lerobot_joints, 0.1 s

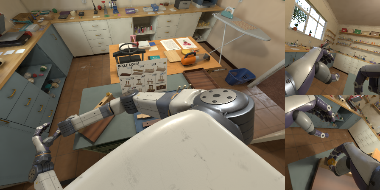R joints 51 -9 -87 64 16 -67 72, 523 192 954, 0 1 -100, 97 23 0, 16, tips 9 32 123, 24 60 125, 5 65 125, -10 43 56, -22 42 51. L joints -1 10 15 78 -56 35 116, 581 291 1006, 68 -67 -31, -70 -46 -55, 46, tips 15 -16 124, 20 -77 125, 4 -77 125, -13 -78 121, -28 -80 109. Torso joints 911. Base. Camera 107 -42 1611, 45 -34 -82, -61 -79 0
{"right_j1.pos": 51.3, "right_j2.pos": -9.3, "right_j3.pos": -86.7, "right_j4.pos": 64.4, "right_j5.pos": 16.2, "right_j6.pos": -66.9, "right_j7.pos": 71.9, "right_grip.pos": 16, "right_thumb_x.pos": 8.7, "right_thumb_y.pos": 32.0, "right_thumb_z.pos": 123.3, "right_index_x.pos": 24.0, "right_index_y.pos": 60.0, "right_index_z.pos": 124.9, "right_middle_x.pos": 5.1, "right_middle_y.pos": 65.0, "right_middle_z.pos": 125.5, "right_ring_x.pos": -9.9, "right_ring_y.pos": 42.6, "right_ring_z.pos": 55.7, "right_little_x.pos": -21.9, "right_little_y.pos": 42.0, "right_little_z.pos": 51.0, "left_j1.pos": -1.1, "left_j2.pos": 9.6, "left_j3.pos": 15.3, "left_j4.pos": 77.8, "left_j5.pos": -56.4, "left_j6.pos": 35.5, "left_j7.pos": 115.6, "left_grip.pos": 48, "left_thumb_x.pos": 15.0, "left_thumb_y.pos": -16.2, "left_thumb_z.pos": 124.3, "left_index_x.pos": 20.5, "left_index_y.pos": -77.1, "left_index_z.pos": 125.5, "left_middle_x.pos": 3.8, "left_middle_y.pos": -77.4, "left_middle_z.pos": 125.0, "left_ring_x.pos": -12.7, "left_ring_y.pos": -77.7, "left_ring_z.pos": 121.2, "left_little_x.pos": -27.5, "left_little_y.pos": -80.2, "left_little_z.pos": 108.8, "t1.pos": 910.9, "forward.pos": 0.0, "left.pos": 0.0, "turn_left.pos": 0.0}

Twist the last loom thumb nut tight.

{"right_j1.pos": 50.5, "right_j2.pos": -10.5, "right_j3.pos": -85.8, "right_j4.pos": 63.4, "right_j5.pos": 14.2, "right_j6.pos": -70.3, "right_j7.pos": 76.2, "right_grip.pos": 1, "right_thumb_x.pos": 22.1, "right_thumb_y.pos": 61.0, "right_thumb_z.pos": 111.3, "right_index_x.pos": 21.0, "right_index_y.pos": 46.3, "right_index_z.pos": 119.3, "right_middle_x.pos": 5.0, "right_middle_y.pos": 48.0, "right_middle_z.pos": 118.3, "right_ring_x.pos": -10.4, "right_ring_y.pos": 42.1, "right_ring_z.pos": 56.0, "right_little_x.pos": -21.6, "right_little_y.pos": 42.3, "right_little_z.pos": 51.2, "left_j1.pos": -1.1, "left_j2.pos": 9.5, "left_j3.pos": 15.2, "left_j4.pos": 77.9, "left_j5.pos": -56.4, "left_j6.pos": 35.4, "left_j7.pos": 115.6, "left_grip.pos": 48, "left_thumb_x.pos": 14.9, "left_thumb_y.pos": -16.3, "left_thumb_z.pos": 124.3, "left_index_x.pos": 20.5, "left_index_y.pos": -77.1, "left_index_z.pos": 125.4, "left_middle_x.pos": 3.8, "left_middle_y.pos": -77.7, "left_middle_z.pos": 125.2, "left_ring_x.pos": -12.8, "left_ring_y.pos": -77.4, "left_ring_z.pos": 121.2, "left_little_x.pos": -27.8, "left_little_y.pos": -79.9, "left_little_z.pos": 109.6, "t1.pos": 910.9, "forward.pos": 0.0, "left.pos": 0.1, "turn_left.pos": 0.0}
